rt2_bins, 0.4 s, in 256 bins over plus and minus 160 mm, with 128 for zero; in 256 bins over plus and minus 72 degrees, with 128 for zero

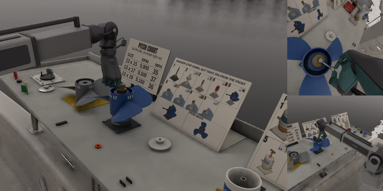R 694 -170 1019, 13 42 -90, -38 -82 -44, 0, tips 18 36 104, 20 58 104, 7 32 70, -8 28 65, -17 31 57. Base. Camera -207 -883 1470, 79 48 -39, 53 -85 4

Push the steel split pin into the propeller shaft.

0 133 126 128 128 128 128 255 128 128 128 128 128 128 128 128 128 128 128 128 128 128 128 128 128 128
